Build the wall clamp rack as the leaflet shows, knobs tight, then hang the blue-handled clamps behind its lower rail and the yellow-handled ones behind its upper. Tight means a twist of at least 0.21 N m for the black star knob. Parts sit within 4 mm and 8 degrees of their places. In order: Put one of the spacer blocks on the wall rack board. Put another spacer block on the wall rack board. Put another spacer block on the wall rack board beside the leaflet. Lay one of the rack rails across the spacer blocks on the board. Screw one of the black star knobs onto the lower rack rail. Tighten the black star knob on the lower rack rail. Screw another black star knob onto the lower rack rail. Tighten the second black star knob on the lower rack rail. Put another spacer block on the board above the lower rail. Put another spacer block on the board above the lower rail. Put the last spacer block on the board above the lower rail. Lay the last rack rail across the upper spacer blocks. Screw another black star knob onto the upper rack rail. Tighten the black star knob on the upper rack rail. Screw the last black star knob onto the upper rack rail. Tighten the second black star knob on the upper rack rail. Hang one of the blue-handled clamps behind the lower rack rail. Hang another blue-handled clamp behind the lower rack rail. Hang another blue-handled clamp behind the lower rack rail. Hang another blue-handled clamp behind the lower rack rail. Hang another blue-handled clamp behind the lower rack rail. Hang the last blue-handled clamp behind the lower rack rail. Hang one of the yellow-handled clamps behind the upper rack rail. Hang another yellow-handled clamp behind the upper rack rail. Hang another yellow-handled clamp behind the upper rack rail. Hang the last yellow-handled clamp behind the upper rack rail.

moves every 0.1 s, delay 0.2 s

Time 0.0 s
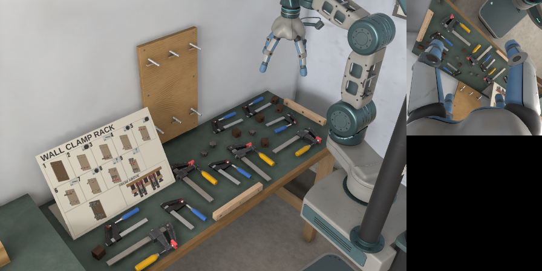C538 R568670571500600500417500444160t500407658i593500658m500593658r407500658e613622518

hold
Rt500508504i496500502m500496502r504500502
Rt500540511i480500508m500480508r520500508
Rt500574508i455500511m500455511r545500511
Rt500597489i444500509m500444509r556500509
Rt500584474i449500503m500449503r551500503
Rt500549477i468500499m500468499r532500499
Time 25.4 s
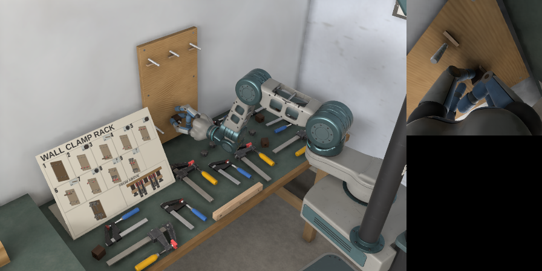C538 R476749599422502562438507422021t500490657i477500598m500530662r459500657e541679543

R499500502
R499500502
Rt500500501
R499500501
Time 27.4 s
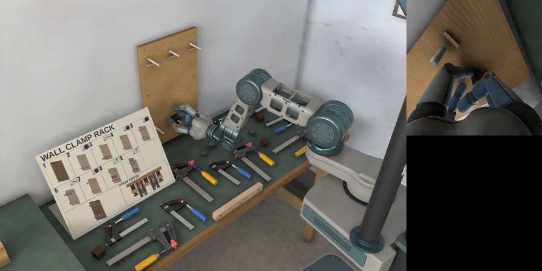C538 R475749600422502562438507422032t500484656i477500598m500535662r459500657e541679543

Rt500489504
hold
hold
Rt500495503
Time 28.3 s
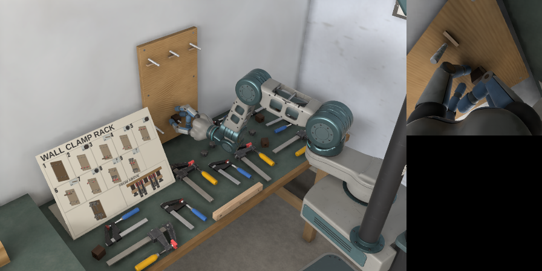C538 R477749598422503563438507422038t500478659i477500598m500535662r459500657e540677541

R523498478493509496500
R523497480492510495500m500503499
R524496482491511494500
R525495486490511494500m500503499
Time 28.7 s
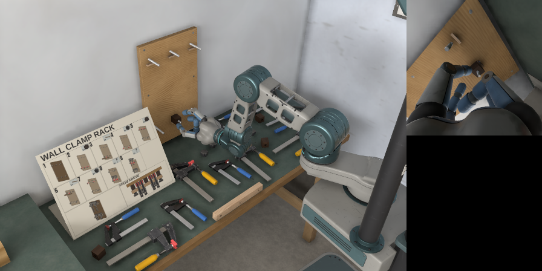C538 R488749588430514570430504429039t500480658i477500598m500538661r459500657e539668532

R524495488490511494500
R522495492491510494500t500500499m500503499
R518495496494508495500
R512496499496506497500
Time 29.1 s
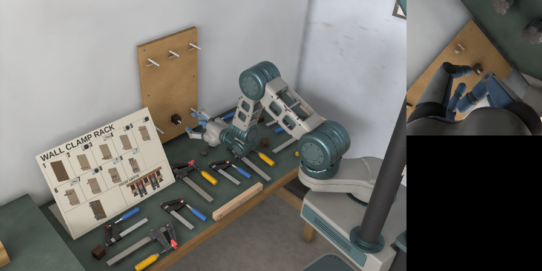C538 R497747583441528575422501438042t500480658i477500598m500541660r459500657e543658518

R506498500m500500499
R502499500499502499500
Rm500499499
Rm500498499
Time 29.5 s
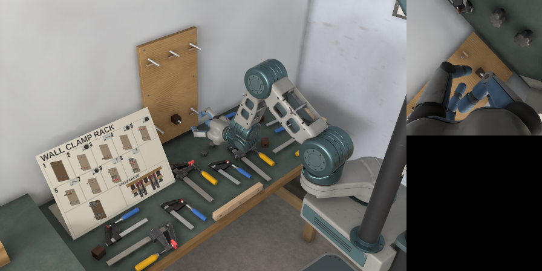C538 R501746582447534578418500443043t500480657i477500598m500542659r459500657e544655514

Rt500495500m500495500r503500501
hold
Rt500495500m500496500r507500498
Rt500495500m500495499r507500498
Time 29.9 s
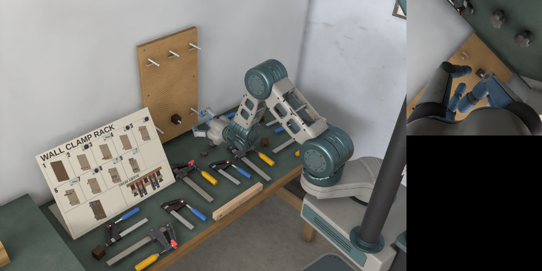C538 R501746582448534578417501444043t500477657i477500598m500539659r460500658e544655513

Rm500495499r507500498
Rm500495499r507500498
Rm500496500r506500498
Rm500496500r506500498
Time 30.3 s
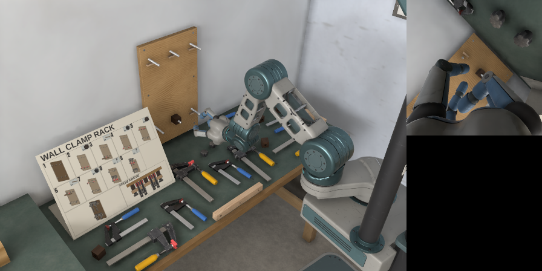C538 R501746582448534578417501444043t500472657i477500598m500534658r468500656e544655513

Rr506500498
Rm500498499r506500498
Rr506500497
Rr506500497
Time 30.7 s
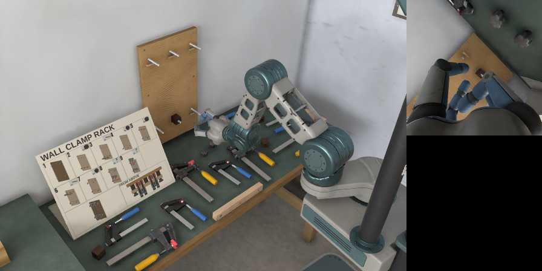C538 R501746582448534578417501444039t500471657i477500598m500530658r475500654e544655513

Rr506500497
R503501501r506500497
R511503502498502499500r506500497
R521506503495505499500r506500497
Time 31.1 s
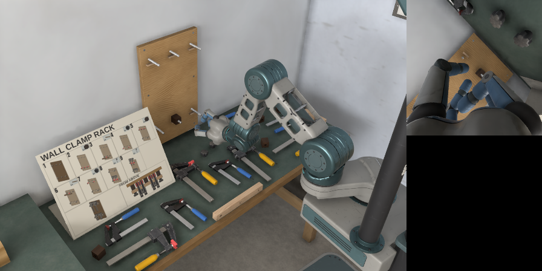C538 R502746583448534578417501444039t500471657i477500598m500529657r482500650e544655514

R532509504493508498500r506500497
R539511505492510497500r506500497e514493502
R541511505491510497500r506500497
R541511505491510497500r506500496
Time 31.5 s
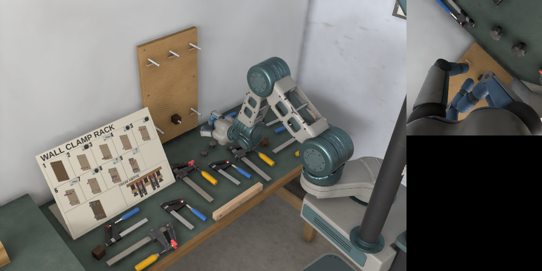C538 R512749584455542579413499451039t500471657i477500598m500529657r488500647e548653515

R541512507491510497500r505500496
R541512506491510497500r505500496
R542511506491510496500r505500496
R542511507492510496500r505500496
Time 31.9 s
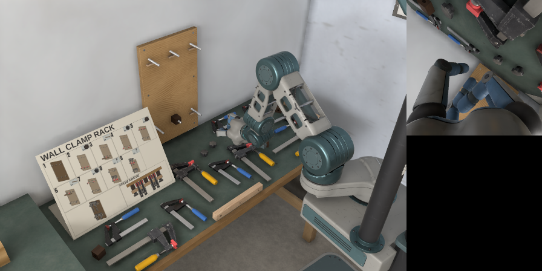C538 R532755586471555578406497467039t500471657i477500598m500529657r495500643e555649520

R541511507492510497500r505500496
R541511507491511497500r505500496
R541511506491511497500r505500496
R538510505492509497500r505500496
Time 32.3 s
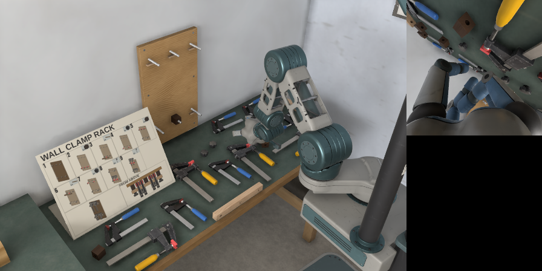C538 R548760588483564575402498480039t500471657i477500598m500529657r500500639e562647526

R530508504493507498500r505500496e515497509
R520505503495505498500r504500495
R510502501r504500495
R503500500r504500495
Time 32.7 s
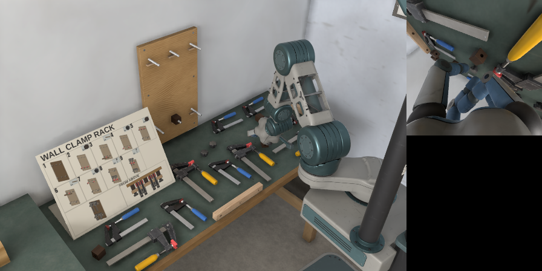C538 R564764590495573568400500493039t500471657i477500598m500529657r506500634e568646531

Rr504500495
Rr504500495
Rr504500495
Rr504500495
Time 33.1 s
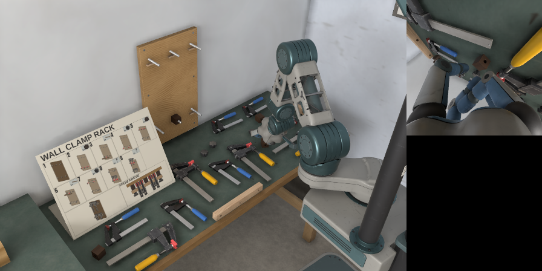C538 R565764590496573568400500493039t500471657i477500598m500529657r510500629e568646531

R500502500r504500495
R500506501499500500500r504500495
R500511502498500500500r504500495
R500518502497500500500r504500495
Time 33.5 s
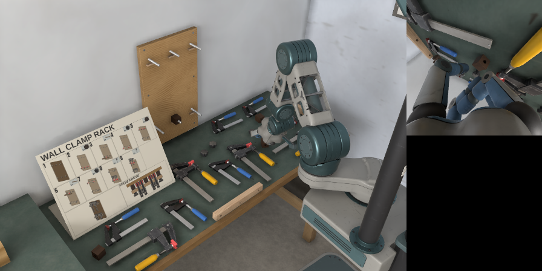C538 R565765590496574568400500493039t500471657i477500596m500529657r513500625e568647532

R500520502497500500500
R500517502498500500500r503500495
R501511501r503500495
R500505500499499500500
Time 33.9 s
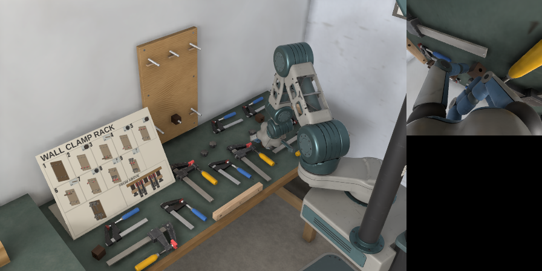C538 R565773591496576565400500494039t500471657i477500596m500529657r514500624e567652537

R500501500r503500495
hold
hold
Rt500504501m500497501
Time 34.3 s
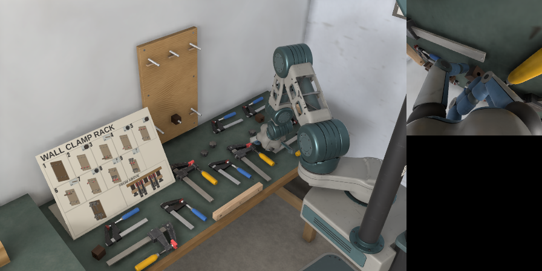C538 R565774591495577564400500493038t500471657i477500596m500529657r514500623e567653538

hold
hold
Rt500505500m500497500
Rt500505499m500497500
hold
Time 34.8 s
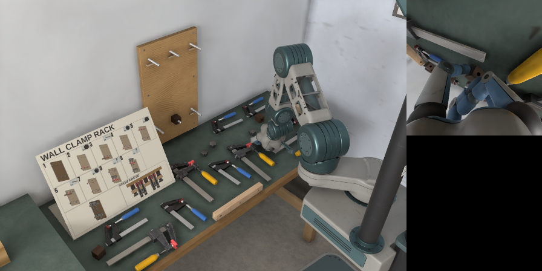C538 R565774591495577564400500493031t500476658i477500596m500526658r514500623e567653538

Rm500497500
Rt500502500
Rt500503500m500497500
Rt500504500
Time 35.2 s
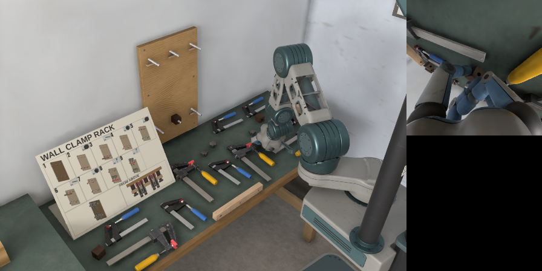C538 R565774591495577564400500493026t500479658i477500596m500524658r514500623e567653538

Rt500504499m500497500
Rt500504498m500497500
Rm500497500
R500498500
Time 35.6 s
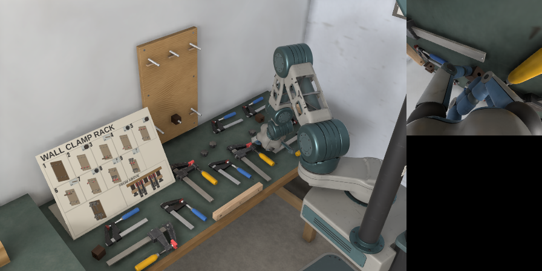C538 R565774591495577564400500493025t500481658i477500596m500524660r514500623e567653538

R500496500
R500490500
R499483501
R494475503500496500500
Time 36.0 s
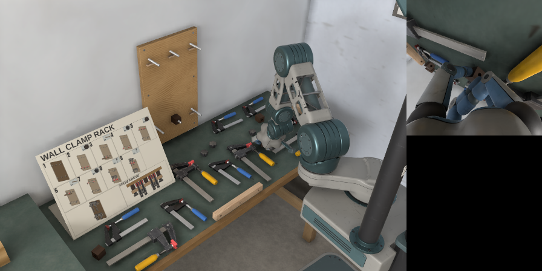C538 R565772591495577564400500493025t500482657i477500596m500525660r514500623e568651537

R488470506500492500500
R477474509500489500500
R467482510500488500500
R460487511500488500500
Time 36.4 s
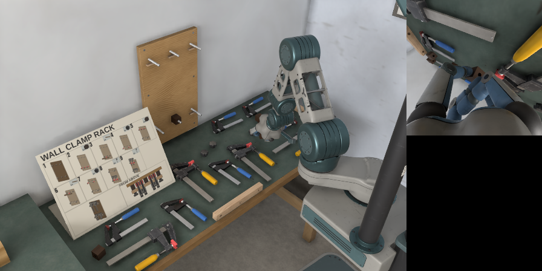C538 R559761593489577563401500483025t500482657i477500596m500525660r514500623e570642532

R458489510500489500500
R458491509500490500500
R458492508500490500500
R458492508500490501500
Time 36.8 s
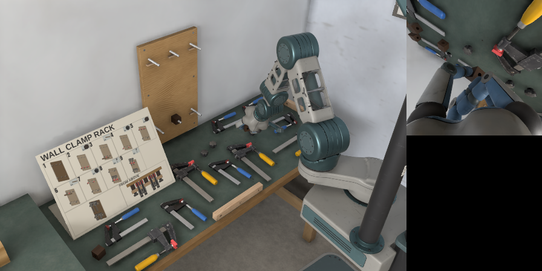C538 R539756598478577560406501465025t500482657i477500596m500525660r514500623e566641529

R458491508500490501500
R457491505500489500500
R457491503500488500500
R458489501500487500500
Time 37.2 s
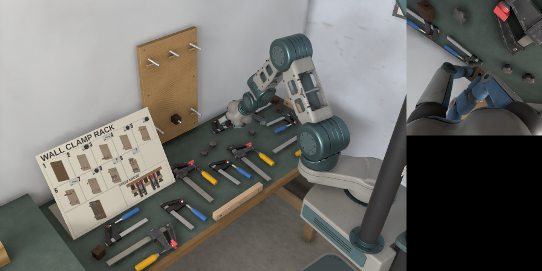C538 R523753601470577557412501453025t500482657i477500596m500525660r514500623e562642529

R460488499500486501500
R466490497500488501500e494503498
R476493497500491500500
R487497497
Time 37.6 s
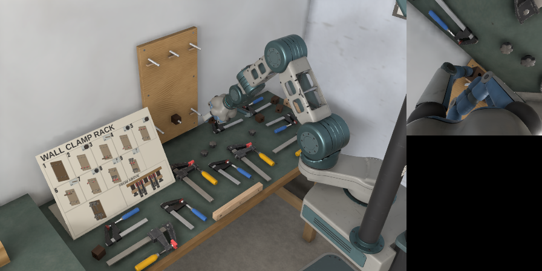C538 R505748600460577550423500436025t500482657i477500596m500525660r514500623e559643529

hold
R500500501500500501500
hold
hold
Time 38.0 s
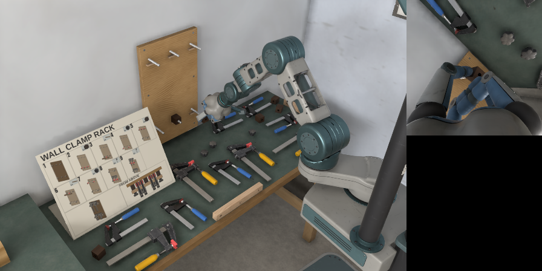C538 R502748600458577549425501434025t500482657i477500596m500525660r514500623e558644529

R501500500500499501500
R502499500499496503500
R504499501498494505500
R505499501499496504500
